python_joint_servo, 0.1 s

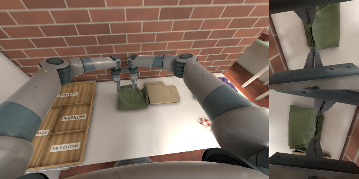R joints 79 12 -102 62 90 -75 -39, 698 -64 914, -7 0 -100, 100 0 -7, 5. L joints 81 11 -108 61 95 -72 -40, 700 65 912, -8 0 -100, -100 0 8, 5. Torso joints 852. Base. Head -7 51. Camera 134 -9 1572, 63 -7 -78, -11 -99 0
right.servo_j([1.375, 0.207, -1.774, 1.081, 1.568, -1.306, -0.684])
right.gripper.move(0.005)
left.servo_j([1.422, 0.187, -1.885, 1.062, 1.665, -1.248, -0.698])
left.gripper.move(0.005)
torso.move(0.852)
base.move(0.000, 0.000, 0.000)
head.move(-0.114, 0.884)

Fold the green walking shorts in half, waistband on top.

right.servo_j([1.358, 0.185, -1.792, 1.022, 1.538, -1.246, -0.708])
right.gripper.move(0.003)
left.servo_j([1.393, 0.161, -1.891, 0.994, 1.624, -1.199, -0.721])
torso.move(0.850)
base.move(0.000, 0.000, 0.001)
